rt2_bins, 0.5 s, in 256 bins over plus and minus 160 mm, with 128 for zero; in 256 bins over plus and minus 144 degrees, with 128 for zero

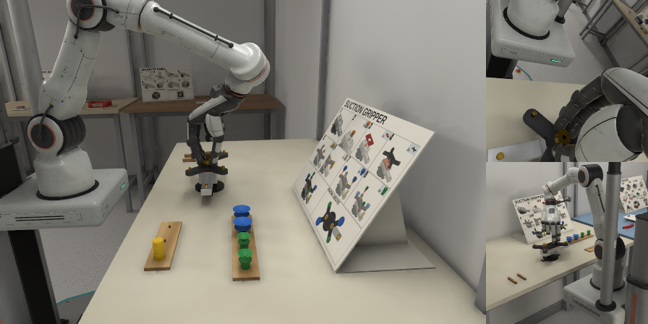R 487 -40 958, -1 0 -100, -78 63 0, 17, tips 20 48 177, 34 86 178, 9 87 179, -14 61 80, -31 60 72. Base. Camera 559 -977 1253, 3 95 -31, 100 -4 -2

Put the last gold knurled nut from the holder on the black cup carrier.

0 128 128 128 128 128 148 207 128 120 129 129 136 129 128 136 129 128 128 130 128 127 129 128 128 128
